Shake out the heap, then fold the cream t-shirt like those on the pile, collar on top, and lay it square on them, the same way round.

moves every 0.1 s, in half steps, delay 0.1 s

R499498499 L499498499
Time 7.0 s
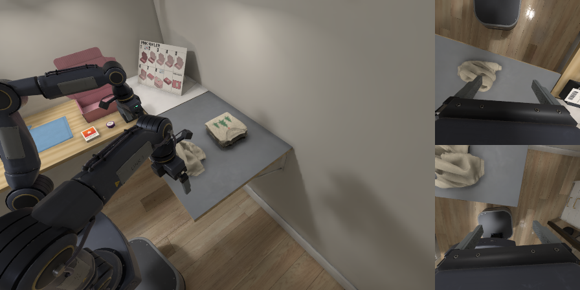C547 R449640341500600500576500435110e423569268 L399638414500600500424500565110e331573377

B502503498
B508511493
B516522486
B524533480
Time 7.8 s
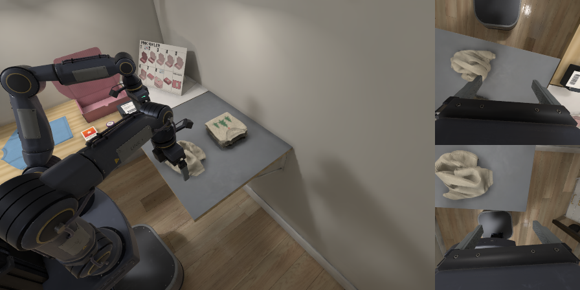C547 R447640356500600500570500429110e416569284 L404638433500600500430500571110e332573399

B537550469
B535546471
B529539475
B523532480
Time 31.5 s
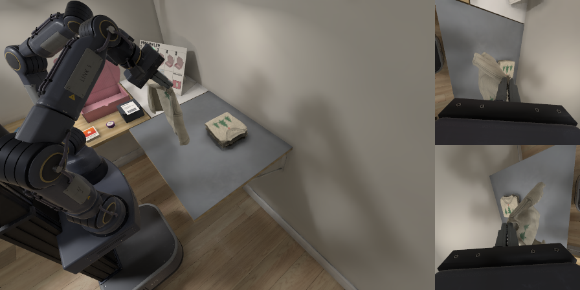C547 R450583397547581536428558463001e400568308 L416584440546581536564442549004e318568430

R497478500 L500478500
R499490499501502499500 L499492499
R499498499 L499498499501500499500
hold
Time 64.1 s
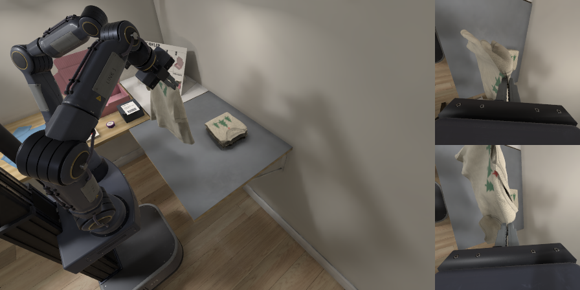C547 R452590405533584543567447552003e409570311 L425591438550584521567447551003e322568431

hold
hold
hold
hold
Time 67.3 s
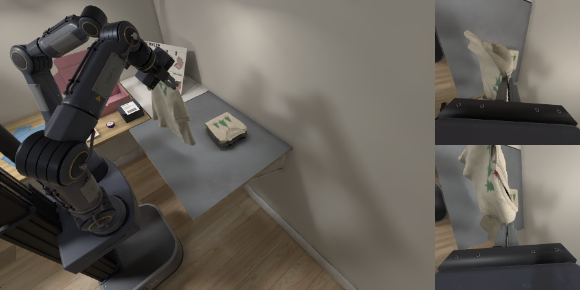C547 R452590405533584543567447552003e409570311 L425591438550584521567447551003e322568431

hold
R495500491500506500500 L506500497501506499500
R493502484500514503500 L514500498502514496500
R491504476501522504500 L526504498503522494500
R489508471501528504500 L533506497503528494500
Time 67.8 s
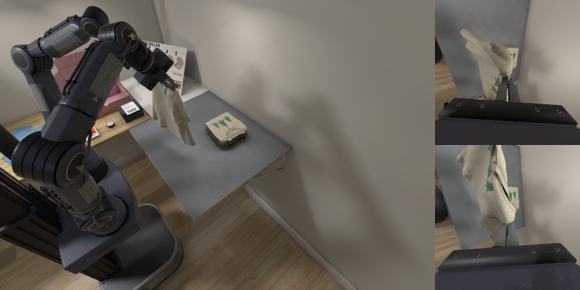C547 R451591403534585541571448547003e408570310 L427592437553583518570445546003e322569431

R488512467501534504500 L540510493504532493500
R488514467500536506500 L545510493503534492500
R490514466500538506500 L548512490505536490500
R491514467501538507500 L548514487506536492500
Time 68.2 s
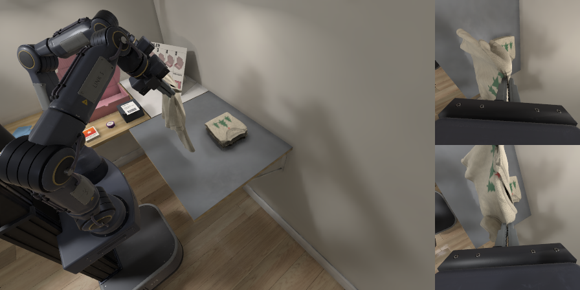C547 R449594396540586532582451529003e404570307 L436594436559580507576441528003e325569434

R492514469503538506500 L547516483506536492500
R492516472503536506500 L546516479503536492500
R494516473500536506500 L544518477503536492500
R495518474500536506500 L545516474504536493500
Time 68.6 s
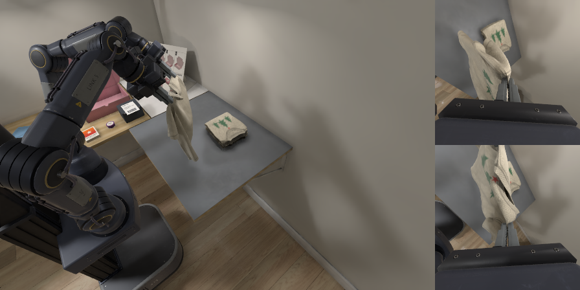C547 R448597390544587522589454504003e402569305 L446598433564577493577436506003e332572437

R496520479501536507500 L543518470506536492500
R496520479503536506500 L543520470503536492500
R498522480504536504500 L542520466500536492500
R501522480506536503500 L545520466500536492500
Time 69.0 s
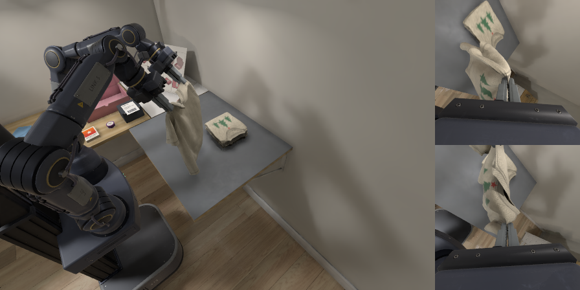C547 R448601386544589512589458481003e402569306 L456602427564574479572433485003e341576441

R501524480507538504500 L546524462499536490500
R501526480507538504500 L549528459497536491500
R499526482506536503500 L548526457497534491500
R499526482506536503500 L548526455497534491500
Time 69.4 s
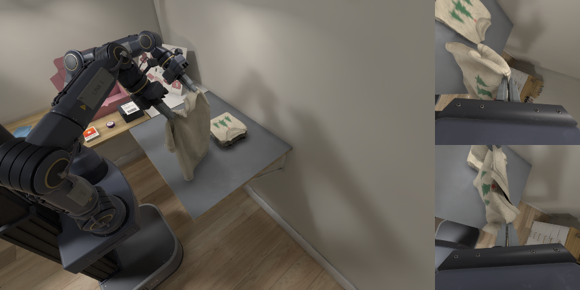C547 R448607382544590504581462456003e402569306 L466607419561570462562429468003e353583445

R500530483506536503500 L549528450497534491500
R505530485507536504500 L549530450500534492500
R505528487507534504500 L547528450500534492500
R502524490506528503500 L541522459499528493500
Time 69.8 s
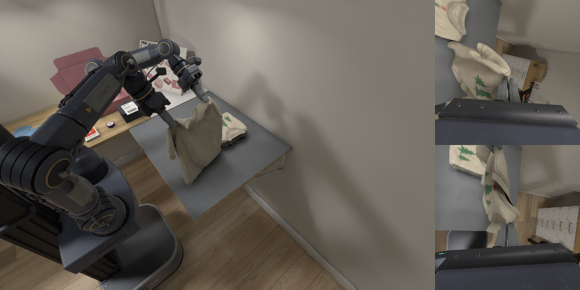C547 R449613379542591497568466435003e402569306 L477614410553566447548425455003e368593445

R499520493504522502500 L532518467497522494500
R500514494501516501500 L522512477499514496500
L509506486
hold
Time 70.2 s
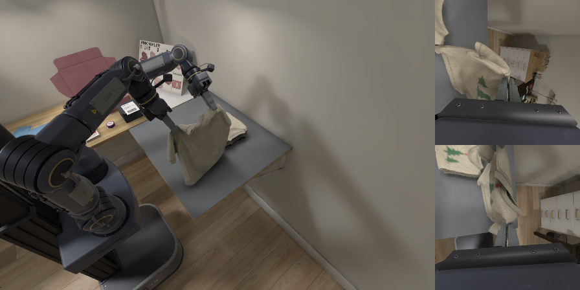C547 R450617377540592493558469425003e403569307 L484617403547564439539423449003e380602439

L497498500
hold
L497500500500502500500
hold
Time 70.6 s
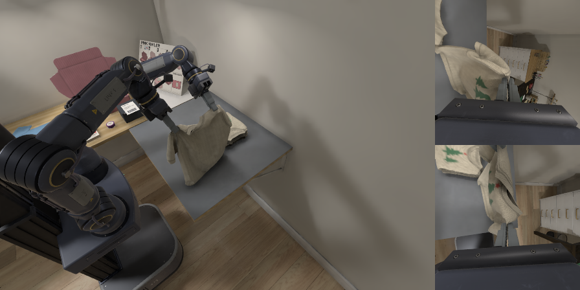C547 R450617377540592493558469425003e404569307 L484618403547564439539423449003e381602438

R497500500
R496500501
hold
hold
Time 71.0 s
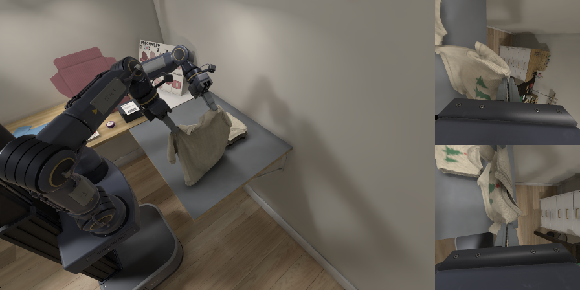C547 R450617378540592493558469425003e404569307 L484618403546564439539423449003e381603438

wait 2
Le504512507
Le508520514
Le509526516
Le510524510
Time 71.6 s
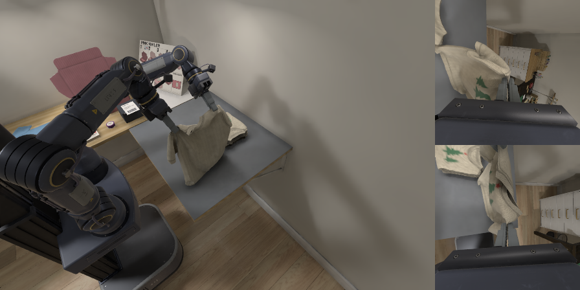C547 R450617378540592493558469425003e404569307 L484618403546564439539423449003e382605440

Le511526509
Le511526509
Le513526507
Le513526505
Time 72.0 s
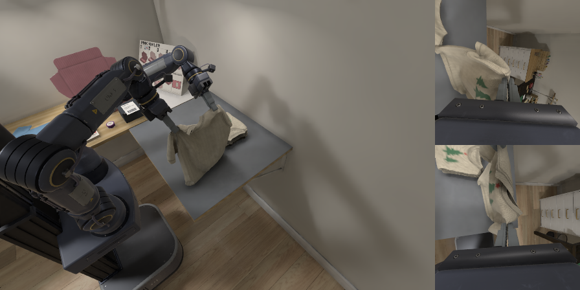C547 R450617378540592493558469425003e404569307 L484618403546564439539423449003e384609442

Le513526502
Le513526499
R491506505 L491506505
R484516515499502499500 L484518515503500503500
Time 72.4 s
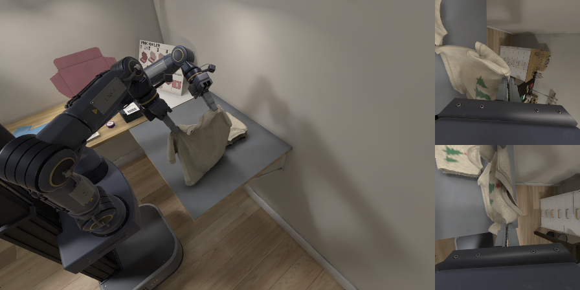C547 R450617378540592493558469425003e404569307 L484618403546564439539423449003e386615443

R474530528 L475530529504502504500e485518536
R468544539496500498500 L468540539506502506500e479526548
R462552547494500500500 L462552547506502506500
R456556553494502500500 L459558550507502507500
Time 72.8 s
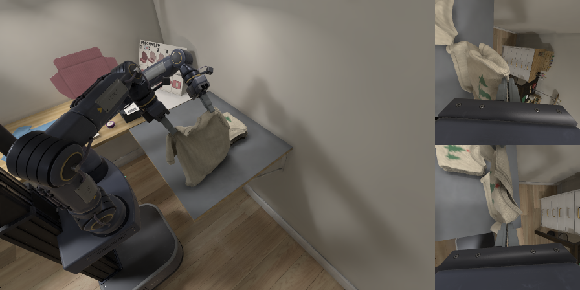C547 R446623383540591491557467425003e407570311 L480624408545567440541426447003e383619451

R453558553496502498500 L458560551507502507500
R453560553496500498500 L458558551507502507500
R455560551496500498500e538516572 L458558554507504507500
R455560551494500500500 L456558555507504507500
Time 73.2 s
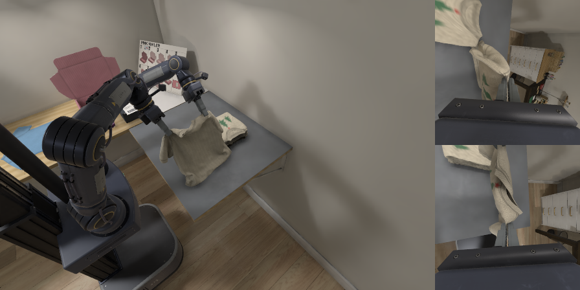C547 R437636393541590487557464426003e414571324 L472636419541571443544430443003e376624462

R458558551494502500500 L456558555506502506500
R456556553493502498500 L456560555506502506500e464534540
R459554553493502498500 L458558554503502506500
R459556553493500498500 L458560554503502506500
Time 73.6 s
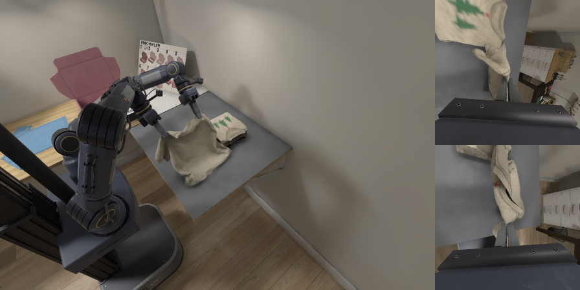C547 R428648404541589482556460427003e420575341 L463648430537575445545434440003e368629471

R459556553493502498500 L458558554503502506500
R456556553494502497500 L455558554504502504500
R455554557494502497500 L455556554504502504500
R456550558493500498500 L459550553504502504500e465528522
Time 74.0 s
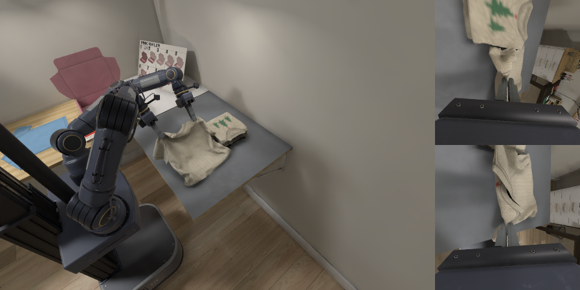C547 R419660416542587477554455429003e419582360 L454661442533578446547437438003e359635478

R456548558493500498500 L458548554504502507500e473528518
R455548557493502498500 L455548557504502507500e470530518
R450542561494502497500 L447542564e461530520
R444536569494500497500 L442534572501502501500e449526521
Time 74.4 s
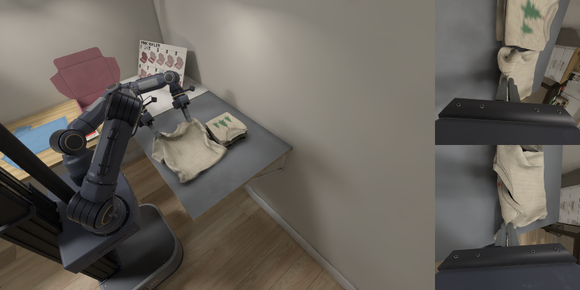C547 R410670428543585471553450431003e414592378 L445672454529580448549440436003e351641483

R441530575496500498500e444566581 L439526578e450518517
R437526582496502498500e431578579 L438524583501500501500e453514514
R441528575493502498500 L444528578501500504500e463512510
R449530565494500497500 L449528568e469514508
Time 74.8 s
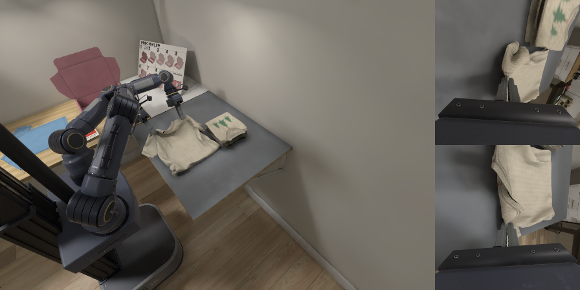C547 R398678444544584467551447433003e402605394 L433679470528580448549441436003e340646487

R466538543496500498500 L462536544501502501500
R482542522496500498500 L477542525501502501500
R496538507 L493536507
R501538499 L501534499
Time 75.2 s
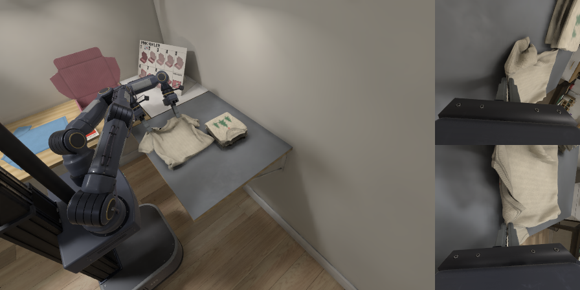C547 R390685454545581463550443435003e389619404 L424686481527581448549442435003e335649488

R504524496 L502522496
R502510496
L500500497
L500498497
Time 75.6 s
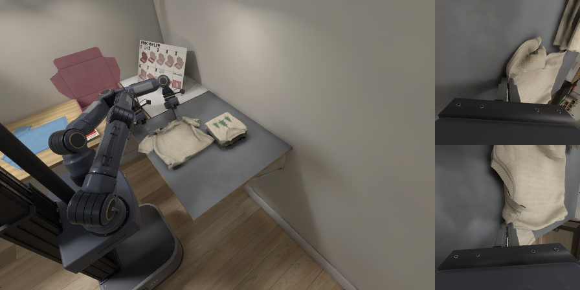C547 R390691454545581463550443435003e389622405 L424691481527581448549442435003e334651488

hold
hold
R502498496 L500498497
L502498496
R502498496
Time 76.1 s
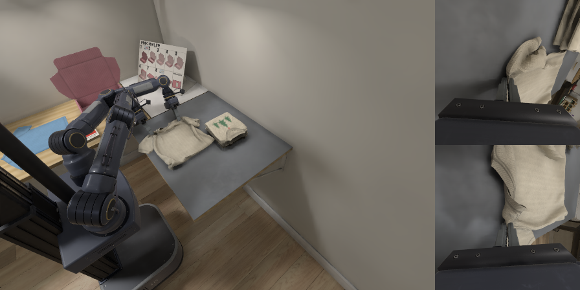C547 R390691454545581463550443435003e389622405 L424691481527581448549442435003e334651488

hold
hold
hold
R505484487501500499500 L507482487
R512466478503500500500 L515464475
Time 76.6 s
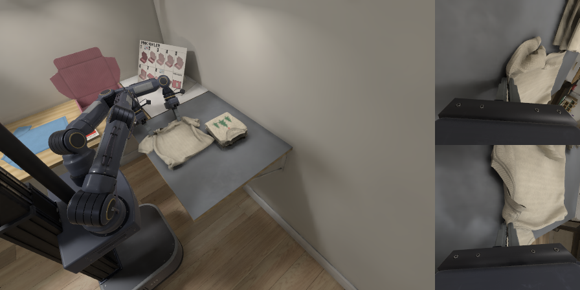C547 R390690454545581463550443435003e390622404 L425691481527581448549442435003e335651488

R518446467506500503500 L522444462503500500500
R524434458508498503500 L525432457501498499500e517470495
R527424450508498503500 L527422450e527468494
R530418447508498503500e551424441 L528418446e527464491
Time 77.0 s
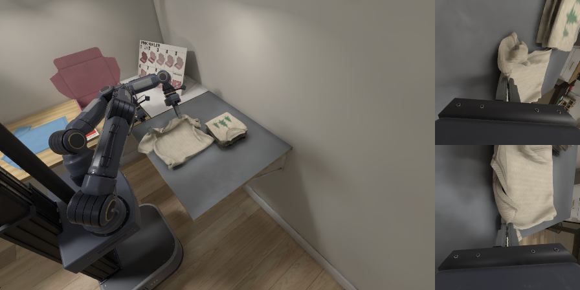C547 R395679447545584468552447433003e397610398 L430679473527581449550442435003e338646487

R531416448508500503500e547434436 L531418443500500497500e530460488
R535418450507500502500 L534418443499498496500e530462485
R538414447508500500500 L534412443496498493500e530464485
R538418444510498502500 L535416444496498493500e533466482
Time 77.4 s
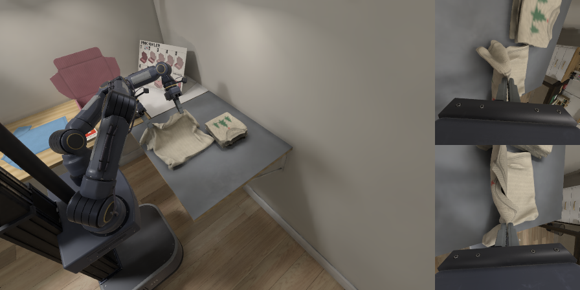C547 R402662437543586474553452430003e407595384 L437662462530580448549441436003e344638485

R537418443508498503500 L537418446496498493500e536466480
R538418444508498503500 L538420444496498493500
R537418446507498502500 L535420447496498493500
R537416443508500500500 L535416447496498493500
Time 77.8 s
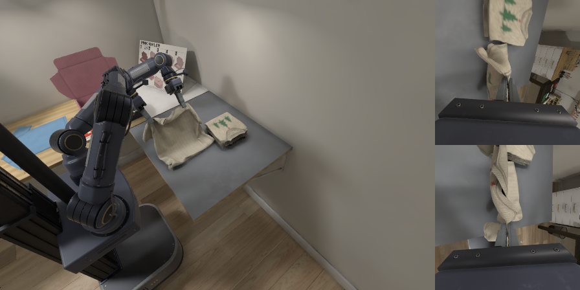C547 R410645426542589481556458428003e413583367 L444645451534577446547436438003e351630481

R537416443508500500500 L535414447493498493500
R535416444507500502500 L535416447493498493500
R535414444504498502500 L535414447492498491500e541470464
R537412446503500500500 L534412446490498490500e539472463
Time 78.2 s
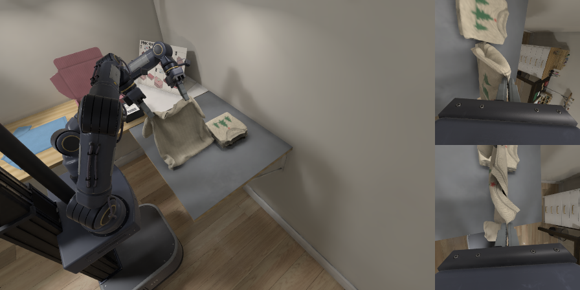C547 R418628415541590486557463427003e414575349 L452628441539573444544432442003e358622474

R535414447504500499500 L533412447490498490500e538470459
R535412450 L531412448490498490500e537466454
R534410449 L531410448490498490500e537464449
R531412451501500499500 L530412450489498488500e535466447
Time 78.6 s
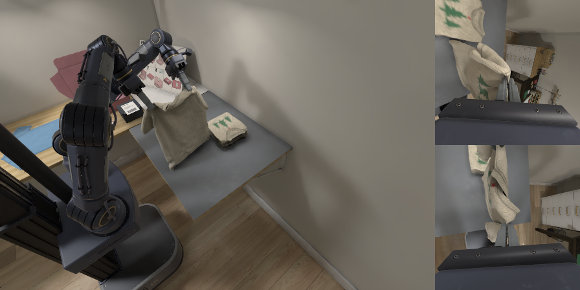C547 R425610404541590488557464426003e413571336 L459610430544566439540425447003e367615466

R528418454e478488465 L528418454490498490500e533466444
R525428460503500500500e463484472 L524426461492498491500e530468444
R518442472e461484482 L519442471493498493500
R513458482501500499500e468490492 L512462481
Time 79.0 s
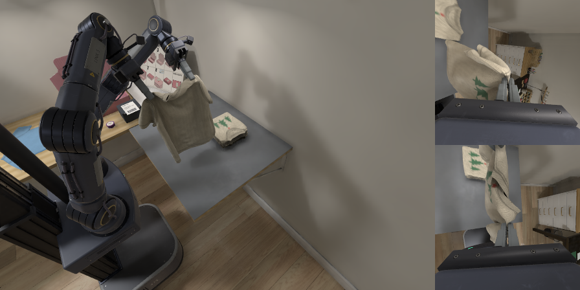C547 R431594395541591490557466426003e408569329 L465594421549559436536419453003e374607454

R506478492e482496498 L506480489497500497500
R500494497501500499500
hold
hold
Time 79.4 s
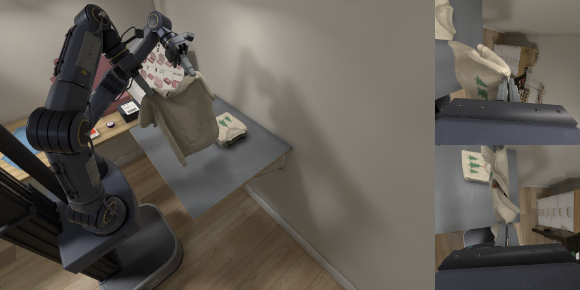C547 R433590394541590490557466425003e404568328 L466590420550557435535418454003e376605449

R499498499
hold
L497498500
hold
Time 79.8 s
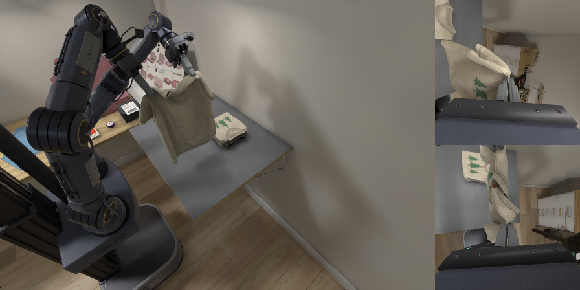C547 R433590394542590490557466425003e404568328 L466590420550557435535418454003e376605449

L497498500
hold
hold
hold
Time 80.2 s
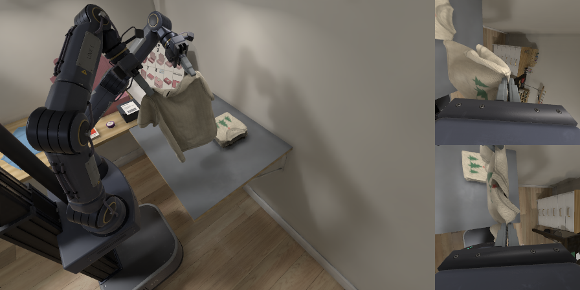C547 R433590394542590490557466425003e404568328 L466590420550557435535418454003e376605449

hold
hold
hold
hold
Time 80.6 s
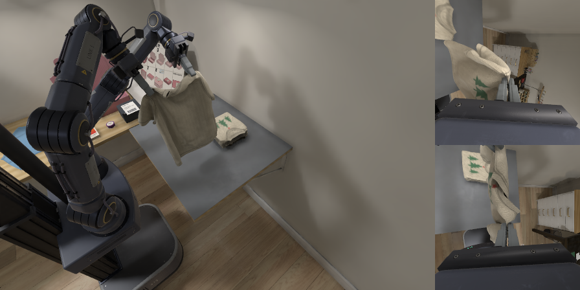C547 R433590394542590490557466425003e404568328 L466590420550557435535418454003e376605449

hold
hold
hold
hold
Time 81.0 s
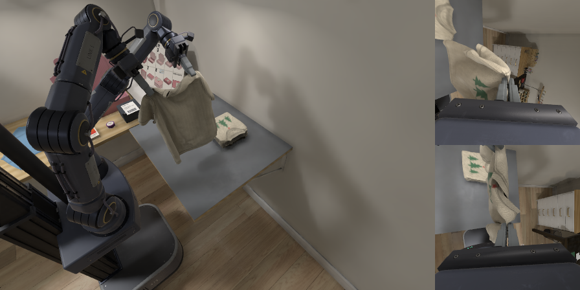C547 R433590394542590490557466425003e404568328 L466590420550557435535418454003e376605449

hold
hold
hold
hold
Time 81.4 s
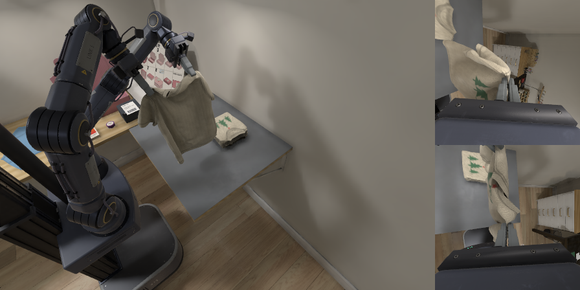C547 R433590394542590490557466425003e404568328 L466590420550557435535418454003e376605449

hold
hold
hold
hold
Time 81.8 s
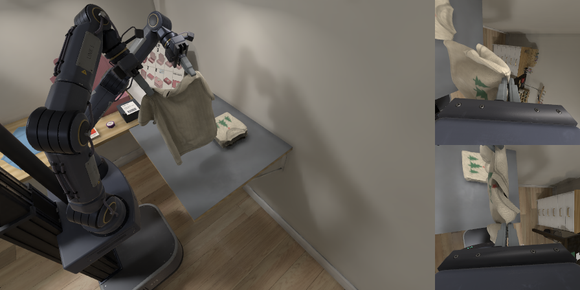C547 R433590394542590490557466425003e404568328 L466590420550557435535418454003e376605449

hold
hold
hold
hold
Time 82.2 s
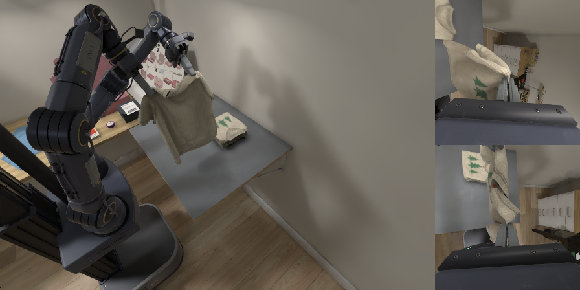C547 R433590394542590490557466425003e404568328 L466590420550557435535418454003e376605449

hold
hold
hold
hold
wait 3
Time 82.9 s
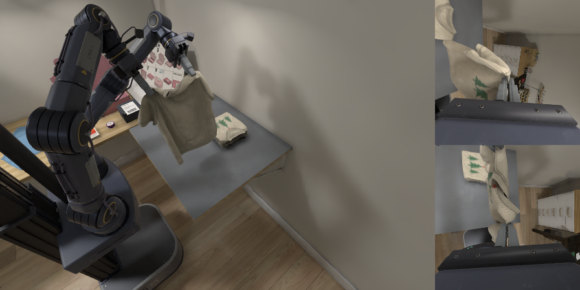C547 R433590394542590490557466425003e404568328 L466590420550557435535418454003e376605449

hold
hold
R503504492 L503506492
R509512483501500501500 L509512483
